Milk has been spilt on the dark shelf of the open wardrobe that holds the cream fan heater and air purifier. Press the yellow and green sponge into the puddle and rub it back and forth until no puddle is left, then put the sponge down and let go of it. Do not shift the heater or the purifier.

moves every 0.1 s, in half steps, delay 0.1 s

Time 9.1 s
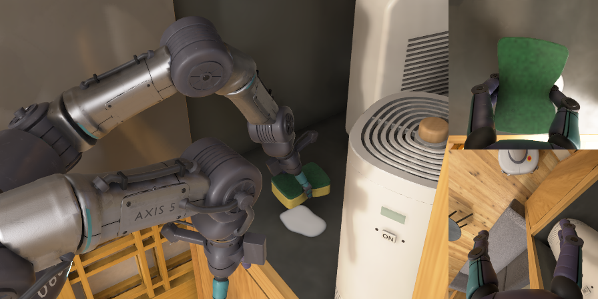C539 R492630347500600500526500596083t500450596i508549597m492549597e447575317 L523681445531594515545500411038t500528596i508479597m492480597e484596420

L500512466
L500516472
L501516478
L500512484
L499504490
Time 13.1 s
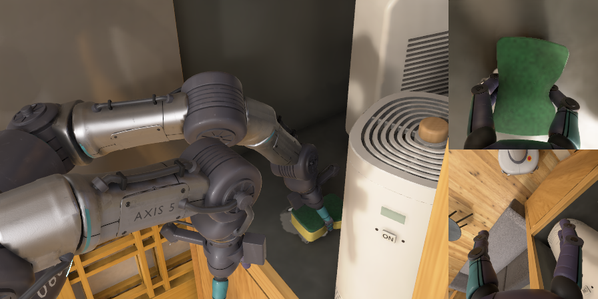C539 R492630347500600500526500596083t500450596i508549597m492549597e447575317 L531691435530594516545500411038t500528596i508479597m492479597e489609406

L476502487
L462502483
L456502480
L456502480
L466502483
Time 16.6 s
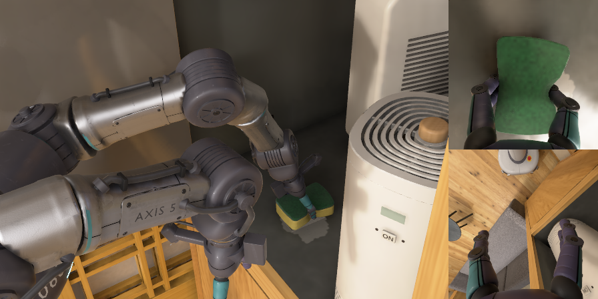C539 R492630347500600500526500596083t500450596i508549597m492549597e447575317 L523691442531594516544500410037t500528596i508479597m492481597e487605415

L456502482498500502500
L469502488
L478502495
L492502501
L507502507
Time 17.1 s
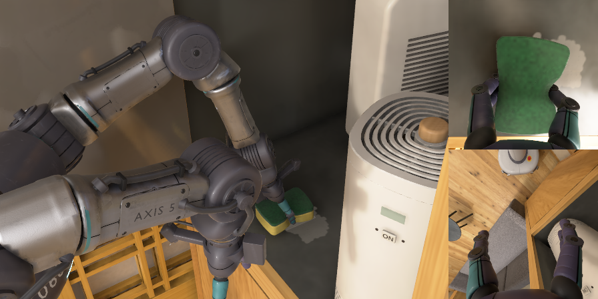C539 R492630347500600500526500596083t500450596i508549597m492549597e447576317 L515691440530594515545500411037t500528596i508479597m492481597e479600435

L524502515
L536502521
L546500522e545528401
L548500518500500498500
L535502513
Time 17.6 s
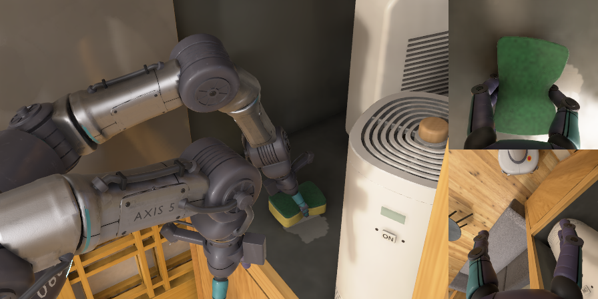C539 R492630347500600500526500596083t500450596i508549597m492549597e447575317 L523691444530594515545500411037t500528596i508479597m492480597e486603421

L519500509
L510500503
hold
hold
hold
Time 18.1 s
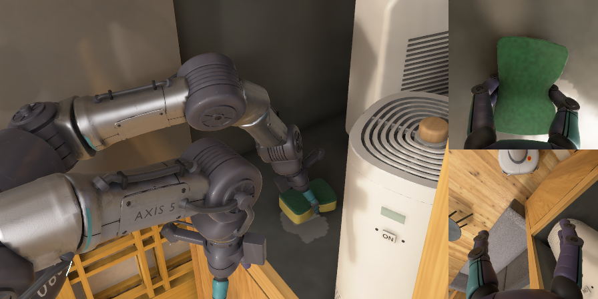C539 R492630347500600500526500596083t500450596i508549597m492549597e448575317 L527691446531594515545500411038t500528596i508479597m492480597e488608415

L499502496
L493504489
L479504479e495482507
L461506471500500502500
L454508466e466468588
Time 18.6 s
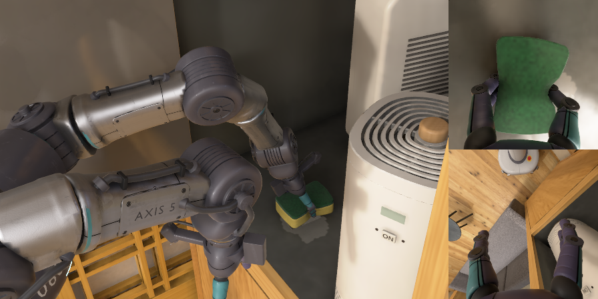C539 R492630347500600500526500596083t500450596i508549597m492549597e448575317 L524691443531594516545500411038t500528597i508479597m492480597e487605416

L458506464
L474504468
L485504476e485504538
L500504488
L516506498
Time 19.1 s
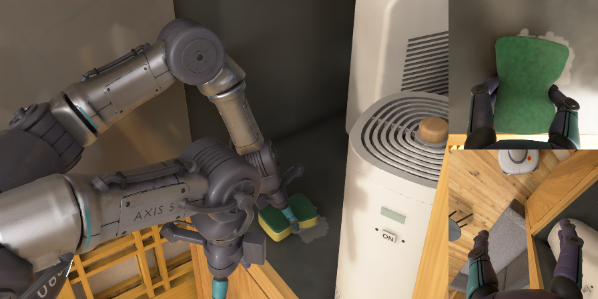C539 R492630347500600500526500596083t500450596i508549597m492549597e447575317 L516691435530594516545501411038t500528596i508479597m492479597e481600432

L535508511e529510435
L550506519498500498500
L558506518e537546384
L557506512
L542508505
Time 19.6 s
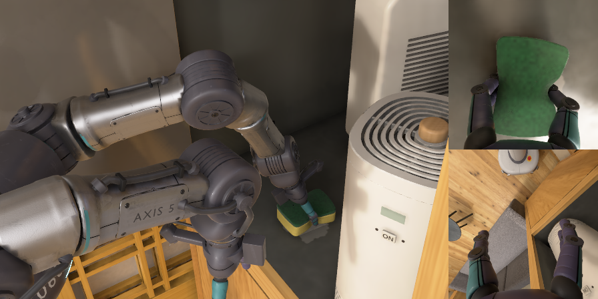C539 R492630347500600500526500596083t500450596i508549597m492549597e447575317 L526691438531594516545500411037t500528596i508479597m492480596e488605413

L528508500
L511506491
L494508483
L477508473
L462506465
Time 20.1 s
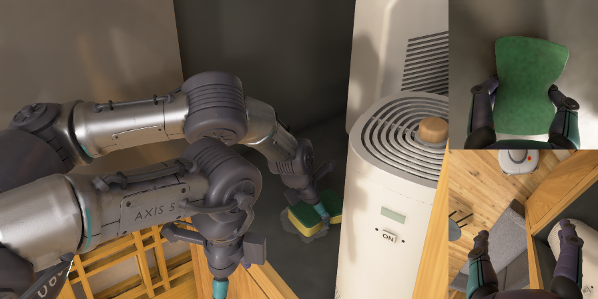C539 R492630347500600500526500596083t500450596i508549597m492549597e447575317 L530691437531594516545500411038t500528596i508479597m492478596e489609407

L454508466500500502500
L456508468
L468506470
L485504476e485500552
L500506486
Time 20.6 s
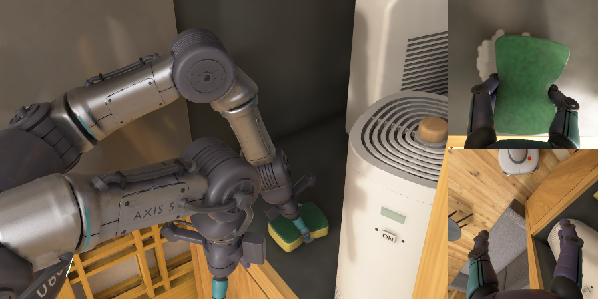C539 R492630348500600500526500596083t500450596i508549597m492549597e447575317 L520691429530594516545501411037t500528596i508479597m492479596e485600422

L515506496
L532506504
L545506508498502498500
L551504513
L551504523498500500500
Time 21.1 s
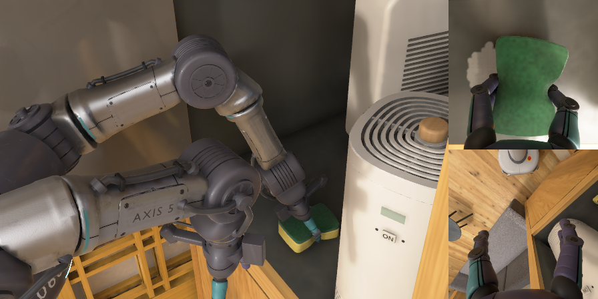C539 R492630347500600500526500596083t500450596i508549597m492549597e447575317 L526691429531594516544501410038t500527596i508478597m492479596e485603422

L541506524
L528506518
L511504506
L492504497
L476506487
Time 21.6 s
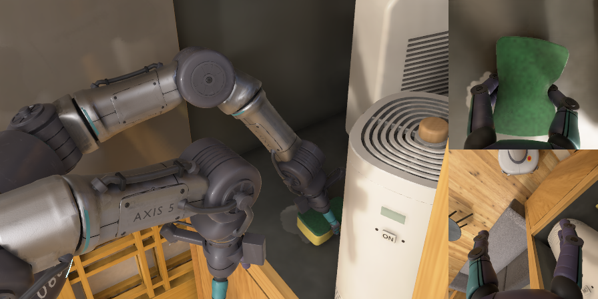C539 R492630347500600500526500596083t500450596i508549597m492549597e447575317 L534691432531594515545500411037t500527596i508479597m492480596e484610430

L458506478
L451506475
L449506477e509470445
L456506480
L468504486
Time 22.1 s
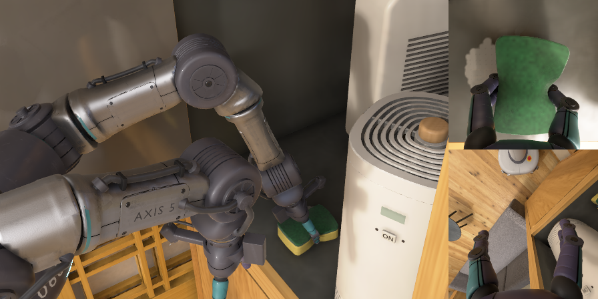C539 R492630347500600500526500596083t500450596i508549597m492549597e447575317 L523691427531594516544500410037t500527596i508479597m492481596e485602420

L486506496
L506506503
L523506511e509514481
L542508518
L549508525
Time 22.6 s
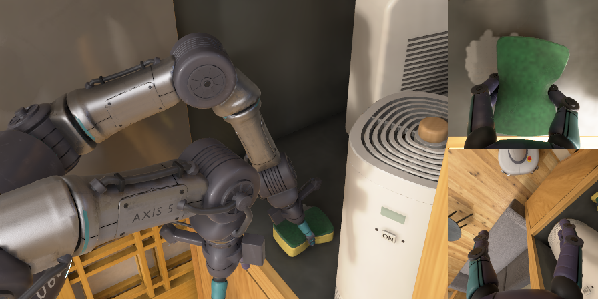C539 R492630347500600500526500596083t500450596i508549597m492549597e447575317 L523691427531594516545500411037t500528596i508479597m492481596e485601420

L546508532
L538508533
L527508528
L508508517
L491508509
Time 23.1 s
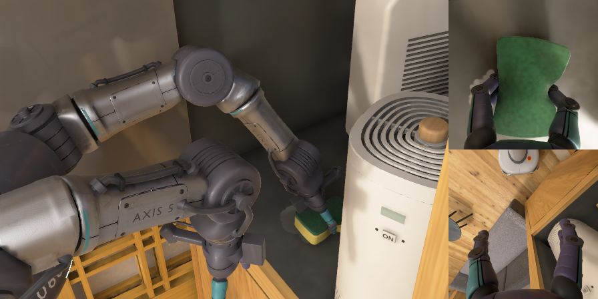C539 R492630347500600500526500596083t500450596i508549597m492549597e447576317 L533692433531594515545500411036t500528596i508479597m492483595e484609430

L472508498
L455508490
L445506487e509466461
L441506488
L451506491e494484501
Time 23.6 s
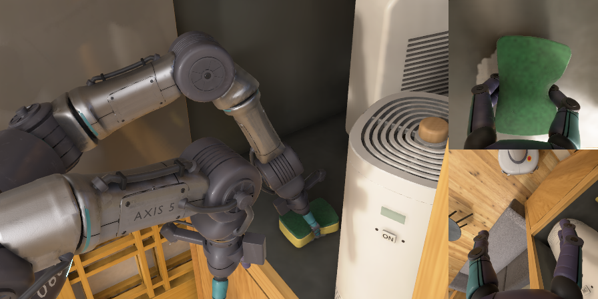C539 R492630347500600500526500596083t500450596i508549597m492549597e447575317 L524691432531594516544500410036t500529596i508480597m492483596e484603426

L464504495
L483504504
L502504512
L517506524500500502500
L532506534500498502500
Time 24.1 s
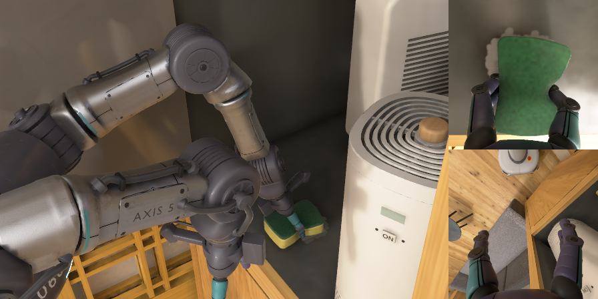C539 R492630347500600500526500596083t500450596i508549597m492549597e447576317 L519691432530594515545500411036t500529596i508480597m492483596e483600427

L546504534500500498500
R502500500 L551504529
L537504527
L523504521
L506504515
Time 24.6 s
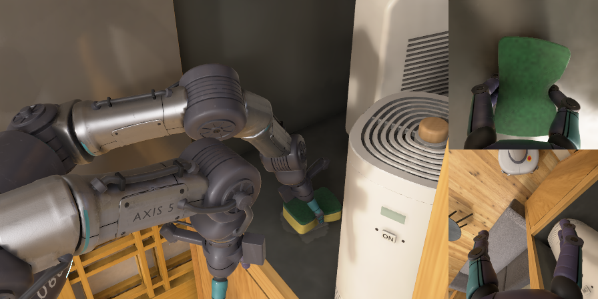C539 R492630347500600500526500596083t500450596i508549597m492549597e447575317 L528691440531594515545500411037t500529596i508480597m492482596e488608409

L489504507
L472504500
L455504492e489464537
L446504485500500502500e492470517
L446506485
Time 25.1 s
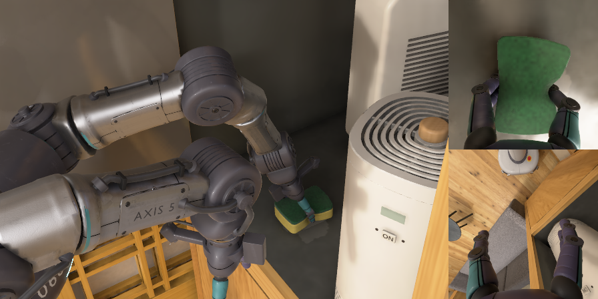C539 R492630347500600500526500596083t500450596i508549597m492549597e447575317 L522691440531594515545500411037t500529596i508480597m492482596e487604414

L455506490
L468506496
L485506504
L500504512
L517504520
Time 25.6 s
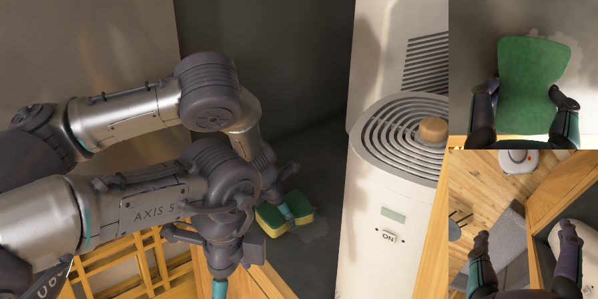C539 R492630347500600500526500596083t500450596i508549597m492549597e447575317 L515691439531594515544500410036t500529596i508480597m492483596e487603408

L535506527e498510542
L544508530
L548508531
L543508528
L532508518
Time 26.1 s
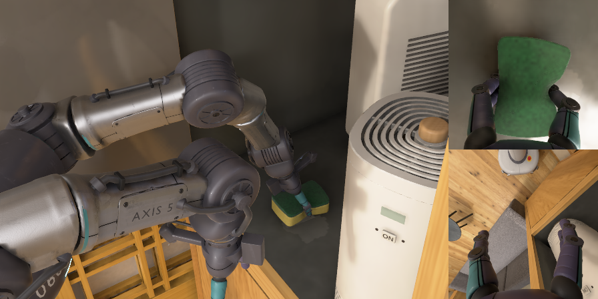C539 R492630347500600500526500596083t500450596i508549597m492549597e447575317 L524692445530594515545500411036t500529596i508480597m492483596e488606415

L519508511
L509508505
hold
hold
L502508502
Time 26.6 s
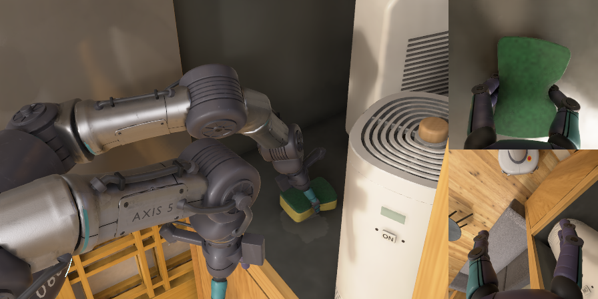C539 R492630347500600500526500596083t500450596i508549597m492549597e447575317 L527692447530594515545500411036t500529596i508480597m492483595e489610413

L494506499
L485506494
L467506488
L453506478e488464533
L447506473
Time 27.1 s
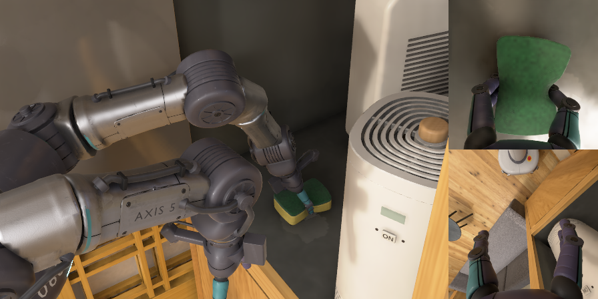C539 R492630347500600500526500596083t500450596i508549597m492549597e447575317 L523691445531594516545500411036t500529596i508480597m492482596e488606416

L449506473
L464504479
L480504481
L497504490
L514504498
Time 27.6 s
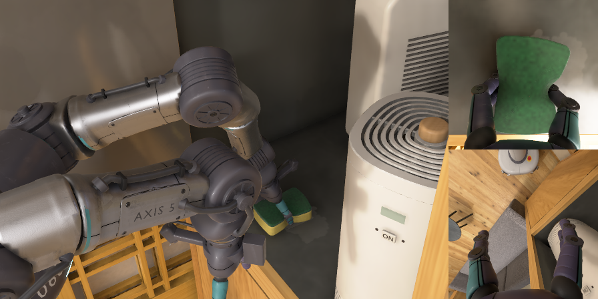C539 R492630347500600500526500596083t500450596i508549597m492549597e447575317 L514691439531594516545500410037t500528596i508479597m492480597e487602410

L532506504
L543508508
R502500502 L553508511
L558504518e459540630
L548502518
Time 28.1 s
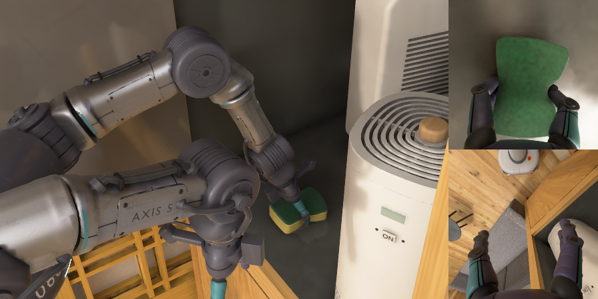C539 R492630347500600500526500596083t500450596i508549597m492549597e447575317 L523691440530594515545500411037t500528596i508479597m492480596e483602428

L529504508
L511504493
L494504485
L479504473
L466502465e514470457
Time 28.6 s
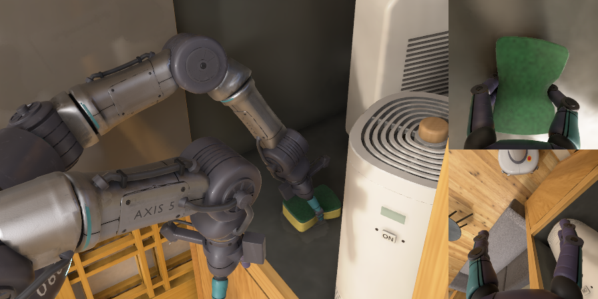C539 R492630348500600500526500596083t500450596i508549597m492549597e448575317 L527691440530594516545500411038t500528596i508479597m492479597e481607435

L458504464e509472461
L456504468
L467504473
L483504480
L500504488
